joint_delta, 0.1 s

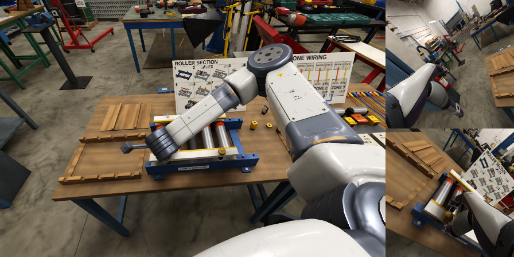R joints 95 30 -118 120 46 -83 121, 491 -112 131, 0 0 -100, 94 -35 0, 39, tips 15 20 124, 23 74 126, 6 73 125, -10 40 66, -22 39 59. L joints 112 98 -72 129 80 -70 34, 440 395 484, 42 0 -91, -91 0 -42, 96, tips 15 12 123, 21 -106 124, 4 -106 125, -13 -107 122, -28 -104 102. Torso joints 795. Base. Camera 121 -37 657, 61 -31 -72, -45 -89 0

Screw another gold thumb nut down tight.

R525575448529407700287499t499500500i500500500m500501500r500500500l501500499 L496507494506495509501500 T506 B500500500
